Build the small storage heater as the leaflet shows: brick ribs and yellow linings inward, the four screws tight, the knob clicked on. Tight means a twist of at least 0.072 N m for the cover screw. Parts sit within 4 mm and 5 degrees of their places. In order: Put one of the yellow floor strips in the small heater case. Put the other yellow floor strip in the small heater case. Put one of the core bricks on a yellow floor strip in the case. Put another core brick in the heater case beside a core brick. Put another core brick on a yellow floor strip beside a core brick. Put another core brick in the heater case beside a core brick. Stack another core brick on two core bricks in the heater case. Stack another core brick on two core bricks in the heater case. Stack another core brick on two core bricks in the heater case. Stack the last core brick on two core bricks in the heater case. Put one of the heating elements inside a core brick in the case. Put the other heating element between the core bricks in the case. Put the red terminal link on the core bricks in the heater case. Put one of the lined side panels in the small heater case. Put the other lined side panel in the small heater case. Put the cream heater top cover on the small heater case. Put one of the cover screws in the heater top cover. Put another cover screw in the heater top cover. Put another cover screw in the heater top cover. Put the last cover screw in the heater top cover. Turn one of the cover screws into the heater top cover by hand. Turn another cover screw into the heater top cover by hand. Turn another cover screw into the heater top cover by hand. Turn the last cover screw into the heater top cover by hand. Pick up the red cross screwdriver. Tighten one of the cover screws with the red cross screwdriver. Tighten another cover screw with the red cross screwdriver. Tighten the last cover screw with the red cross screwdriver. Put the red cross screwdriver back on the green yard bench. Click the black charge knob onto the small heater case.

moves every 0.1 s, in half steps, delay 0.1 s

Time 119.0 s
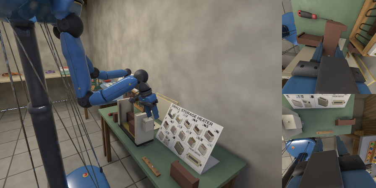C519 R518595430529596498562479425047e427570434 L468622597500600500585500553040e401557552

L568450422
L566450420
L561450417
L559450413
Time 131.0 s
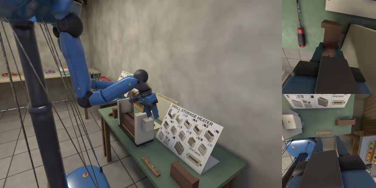C519 R518595430530596498562479425047e427570434 L452649569500600500552500415040e382567536

hold
L502482500
L507466503
L516446507501500496500
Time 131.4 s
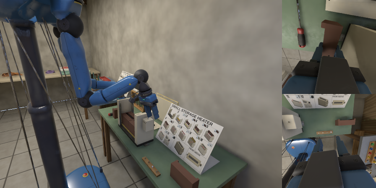C519 R518595430529596498562479425047e427570434 L452649569500600500552500415040e383567536

L527420513503500493500
L533400514505500493500
L533388514505500493500
L527386511504500491500
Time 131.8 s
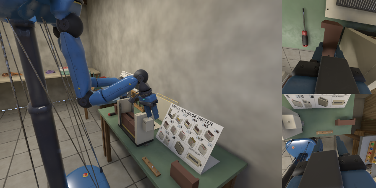C519 R518595430529596498562479425047e427570434 L457635572503600501552499415040e384567536

L520382510504500491500
L515382505504498491500
L512382500502494491500
L513386493500486492500
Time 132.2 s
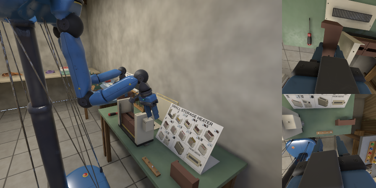C519 R518595430529596498562479425047e427570434 L462612574509599504553499415040e386566537

L530396484499468494500
L546414475495452497500
L559442468492444500500
L563466466491440504500
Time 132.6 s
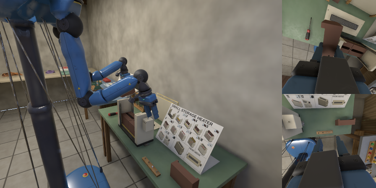C519 R518595430530596498562479425047e427570434 L468592571511599505571495429040e393563539

L562478462491438506500
L557484458493436505500
L557488456495436505500
L556490454495438505500
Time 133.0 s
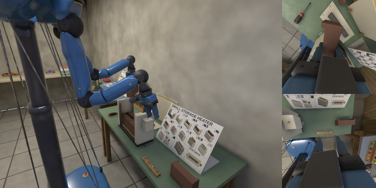C519 R519595430529596498562479425047e427570434 L482590563505600502596496471040e407557539

L558496452497438505500
L558504450498438502500
L556516451498438500500
L552524451500442500500
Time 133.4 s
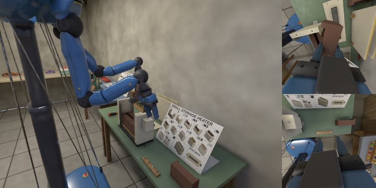C519 R518595430529596498562479425047e427570434 L495593553500600500598500520040e418550537

L535518461500458500500
L519504474500474500500
L506492489500488498500
L499486496
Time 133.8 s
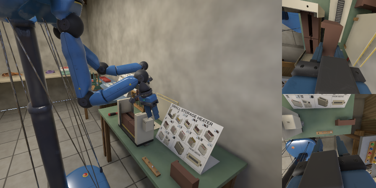C519 R519595430529596498562479425047e427570434 L504600545500600500587500550040e425544534

hold
L498484500500500500500
hold
hold
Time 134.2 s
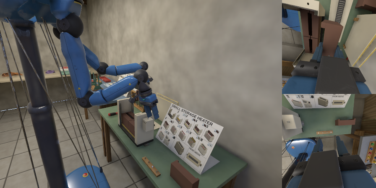C519 R518595430529596498562479425047e427570434 L504601544500600500585500553040e425544534

hold
hold
hold
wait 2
L495482497
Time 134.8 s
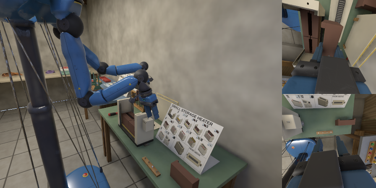C519 R518595430529596498562479425047e427570434 L504601544500600500585500553040e425544534

hold
hold
hold
L484486489
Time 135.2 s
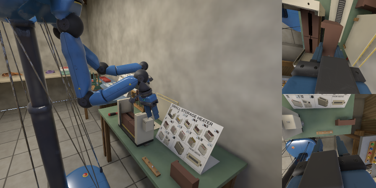C519 R519595430529596498562479425047e427570434 L504600544500600500585500553040e424544534

L465486478
L440488463
L424490454
L420506452
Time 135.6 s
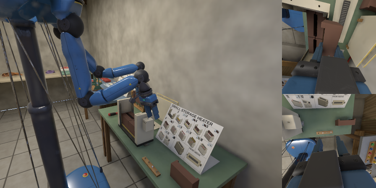C519 R519595430529596498562479425047e427570434 L495601538500600500585500553040e418551531

L431526458
L456552474
L480568492
L494564509
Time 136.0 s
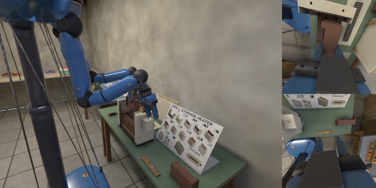C519 R518595430530596498562479425047e427570434 L483611531500600500585500553040e404560527

L498548521
L499528525
L496516523
L496506513
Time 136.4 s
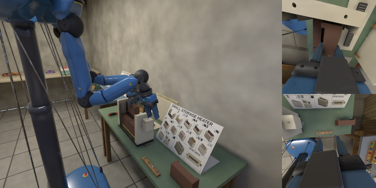C519 R519595430529596498562479425047e427570434 L482624535500600500585500553040e402561529

L496500501500498500500
L498496498
hold
hold
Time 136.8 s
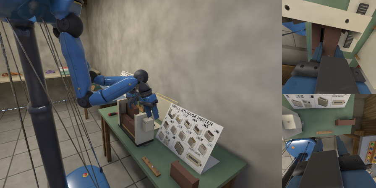C519 R518595430529596498562479425047e427570434 L482628536500600500585500553040e402560529

hold
R503486485499504496500 L498494498500500500514
R508476466500508492500 L498490498500500500507
R514462444500514488500 L496474499
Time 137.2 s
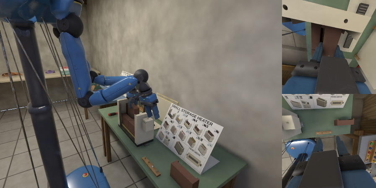C519 R519594428531595497560478423047e428570434 L482628536500600500585500553040e403560529

R520450425499520484500 L498452502
R518444413497524482500 L503430514
R514444412497524482500 L506428529
R507444411495522483500 L511428555
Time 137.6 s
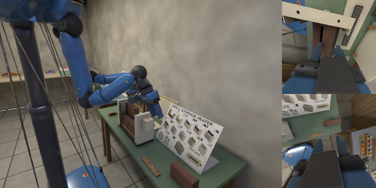C519 R523584411542590491545471415047e430569432 L483617538500600500585500553047e403560530

R503442412495522483500 L515436577500502500500
R497442413493524483500 L513448591
R491442412493524483500 L509458598500502502506
R485442413493522483500 L505468601
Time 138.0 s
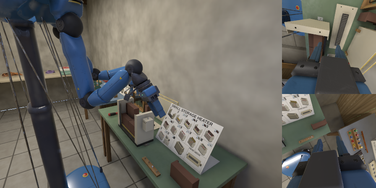C519 R523572391550584479525463411047e433569429 L486605556500600500585500553047e408557536

R482444418491520485500 L503474601500500500510
R482458438492516489500 L497480602
R487472462495510493500 L493486603502502500507
R495484483 L488488604
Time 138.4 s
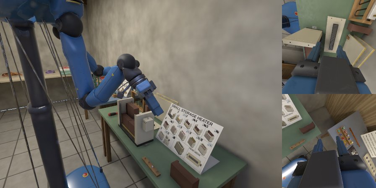C519 R519563376555577468509456410047e434569425 L486600579500600499585500552061e413551546

R499490494500502498500 L481488603502502500504
L475488603
L471486601500500500504
L466484598500500500500
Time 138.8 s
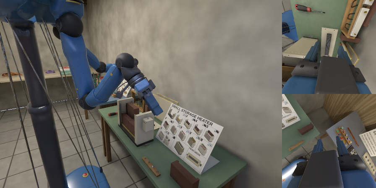C519 R519562374556576467507456411047e434568425 L483599599500600500586500551065e414546558

L463486591
L469488569
L478490547
R500496500 L488492523
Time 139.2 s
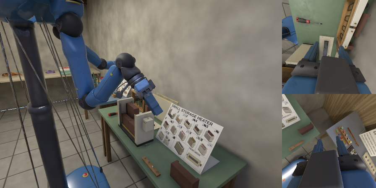C519 R519562374556576467507456411047e434568425 L475597620500600500586500551069e413540568

L497492507502502500504
hold
L500496498500500500500
hold
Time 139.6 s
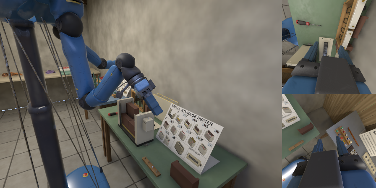C519 R519562374555576467507456411047e434568425 L474597622500600500587500550069e413540570

L498496500500500500504
L500496500500500500497
L500494500
hold
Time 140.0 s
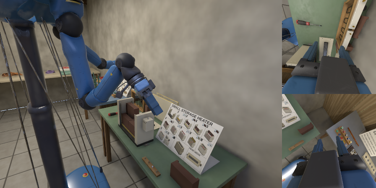C519 R519562374556576467507456411047e434568425 L474597622500600500586500550073e413540570

hold
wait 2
L500496500
R500496500 L502498502
hold
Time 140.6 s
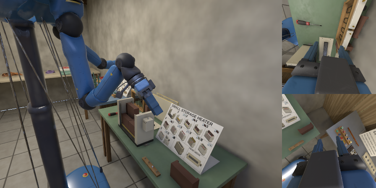C519 R519562374555576467507456411047e434568425 L474597622500600500586500550070e413540570

hold
hold
hold
B504501500
B509501500
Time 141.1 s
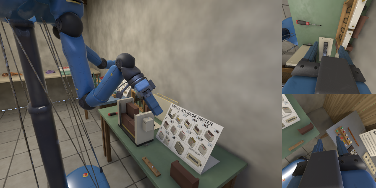C519 R519562374556576467507456411047e434568425 L474597622500600500586500550070e413539570

B514502500
B519503500
B523504500
B526505500
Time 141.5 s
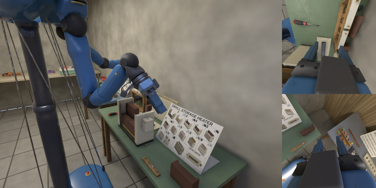C519 R524562379556576467507456411047e439568429 L479597626500600500586500550070e418539574

B529505500
B532505500
R500496500 B533506500
B533506500
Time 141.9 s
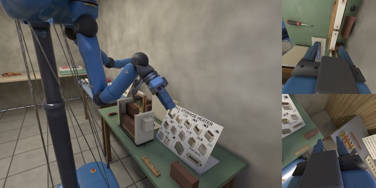C519 R534562388556576467507456411047e448568437 L490597635500600500586500550070e427539582

B534506500
B533506500
B532506500
B530505500
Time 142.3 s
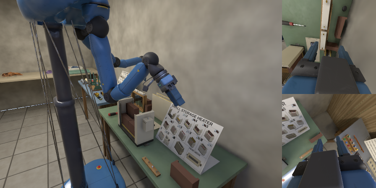C519 R546562398555576467507456411047e459568448 L501597646500600500586500550070e439539593

B528504500
B525504500
B521504500
B516503500
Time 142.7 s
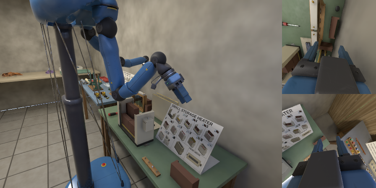C519 R555562407555576467507456411047e469569456 L510597654500600500586500550070e448539601

B512502500
B507501500
hold
hold
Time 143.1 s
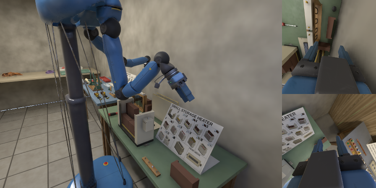C519 R558562410555576467507456411047e473568460 L514597657500600500586500550070e452539605

hold
hold
hold
hold
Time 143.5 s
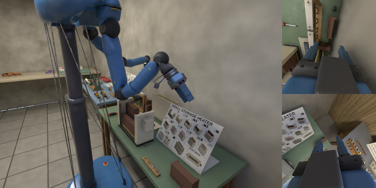C519 R558562409556576467507456411047e473568460 L513597656500600500586500550070e452539605

hold
hold
hold
R498498498 L498498498
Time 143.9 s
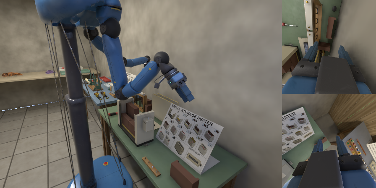C519 R558562409555576467507456411047e473569460 L513597657500600500586500550070e452539605

R500504500e498506500 L500504500e500506500
R500512500e500516500 L500512500e500516500
R500522500e500528500 L500522500e500528500
R500532500e500536500 L500532500e500536500
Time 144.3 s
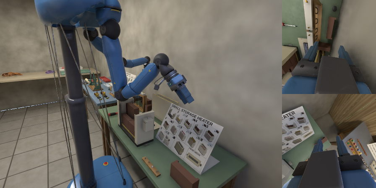C519 R558565409556576467507456411047e473570460 L513600657500600500586500550070e452541605

R500540500e498540502 L500540500e500540500
R500546500e493542503 L500546500e500540500
R500542500e496540503 L500542500e500540500
R500536500e500540500 L500534500e500540500
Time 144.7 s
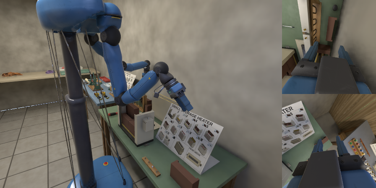C519 R558575409555576467507456411047e472579461 L513611657500600500586500550070e452549605

R500534500e502540500 L500532500e500540500
R500534500e500540500 L500536500e500540500
R500532500e502540500 L500534500e500540500
R500534500e500540500 L500534500e500540500
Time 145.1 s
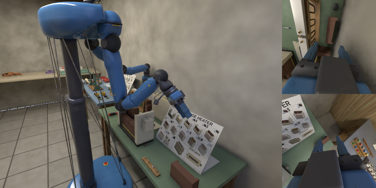C519 R558584409556576467507456411047e472588461 L513619657500600500586500550070e452558605

R500538500e498540500 L500536500e500540500
R498536500e500540500 L498536500e500540500
R498534500e500540500 L498534500e500542500
R500534498e500540500 L500536500e500542500
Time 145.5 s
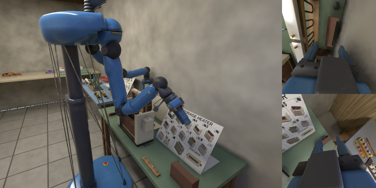C519 R558593409555576467507456411047e472597461 L513628657500600500586500550070e452567605

R500536498e500540500 L500536498e500540500
R500534500e500540500 L500534500e500540500
R500536500e500540500 L500536500e500540500
R500536500e500540500 L500536500e500540500
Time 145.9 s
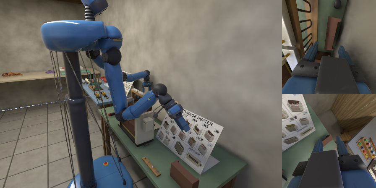C519 R558601409556576467507456411047e472606461 L513636657500600500586500550070e452576605

R500534500e502540500 L500532500e500540500
R500534500e500540500 L500534500e500540500
R500534500e502540500 L500534500e500540500
R498528500e506540497 L500528500e500542500
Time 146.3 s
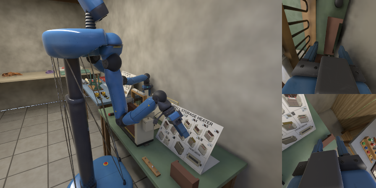C519 R558611409556576467507456411047e472615461 L513646657500600500586500550070e452585605

R500516500e507532495 L500516500e500534500
R500504500
hold
hold
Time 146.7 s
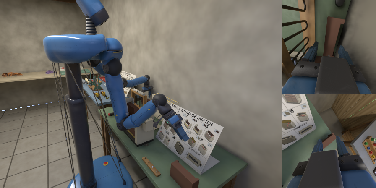C519 R558614409556576467507456411047e473621460 L514650657500600500586500550070e452592605

L498498498
hold
hold
hold
hold
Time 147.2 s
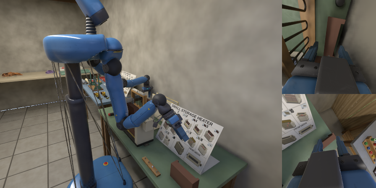C519 R558615409556576467507456411047e473621460 L513650657500600500586500550070e452592605

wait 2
L500498502
L498504511500498500500
L496514519500494500500
L495528515
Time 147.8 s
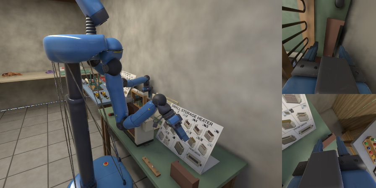C519 R558615409555576467507456411047e473621460 L513651658500600500586500551070e452591605

L497536505
L500528500
L500512500
L500500500
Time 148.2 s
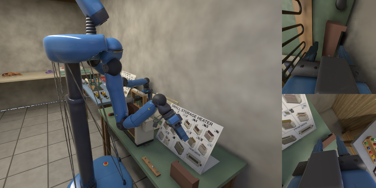C519 R558615409555576467507456411047e473621460 L513658660500600500585500552070e453589607

hold
L500498500500500500460
L500496500500500500460
L500496500500500500460
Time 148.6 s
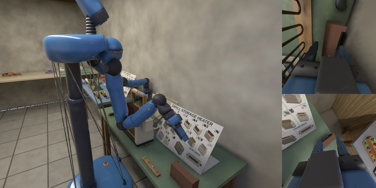C519 R558615409556576467507456411047e473621460 L513659660500600500585500552070e453589607

L500496498500500500460
L500494498500500500460
L500494500500500500460
hold
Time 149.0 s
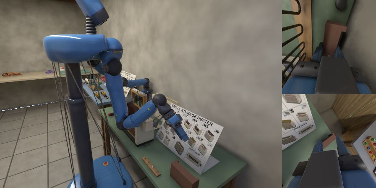C519 R558615409555576467507456411047e473621460 L513659660500600500585500553040e453589607

L500488500
L500478500
L500460498
L500442500
L502440500
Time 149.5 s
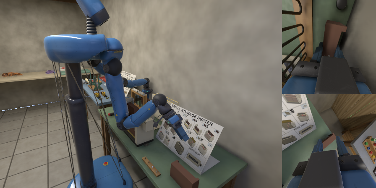C519 R558615410555576467507456411047e473621460 L512657659499600499585501552040e452590606

L500442500
L500458500
hold
hold
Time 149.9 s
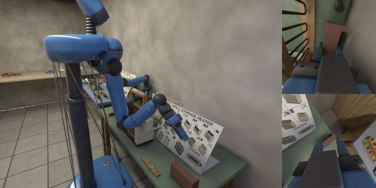C519 R558614410555576467507456411047e473621460 L512649660500600500585500552040e452590606

hold
hold
hold
L500480498
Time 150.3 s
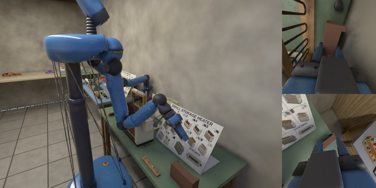C519 R558615410555576467507456411047e473621460 L513649660500600500585500553040e452590606

L500478498
hold
hold
hold
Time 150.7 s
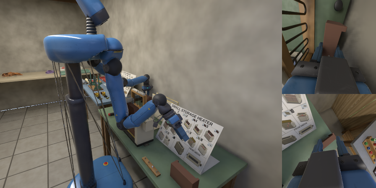C519 R558615410555576467507456411047e473621460 L513648660500600500585500553040e452590606

R497494496 L499482496
R497486496e500492500 L500474498e500490500
R497476496e500480500 L500464498e500478502
R497466496e498470500 L498454498e500468502
R497458496e500462500 L497446496e500462500
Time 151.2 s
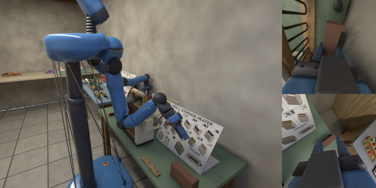C519 R558612410555576467507456411047e473619460 L513646660500600500585500552040e453588606

R497448496e504458497 L498436498e500458502
R497444496e507458497 L500430498e502456502
R499450496e504460497 L500436498e500458502
R499456496e500460500 L500444498e500460500
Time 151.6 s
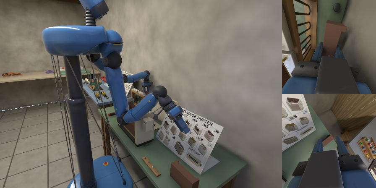C519 R558602410555576467507456411047e474610459 L513636660500600500585500553040e453579607

R497456496e500460500 L498446498e500460500
R498454498e500460500 L498444498e500458500
R497458496e498460500 L497446496e500458500
R497458496e498460500 L499444496e500458500
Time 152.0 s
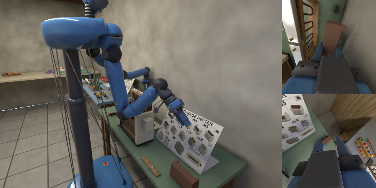C519 R558593410555576467507456411047e474601459 L513627660500600500585500552040e453570607

R497454496e500460500 L499442496e502458502
R497454496e500460500 L500442498e500458502
R497456496e500460500 L498444498e500458502
R497456496e500460500 L498444498e500458502
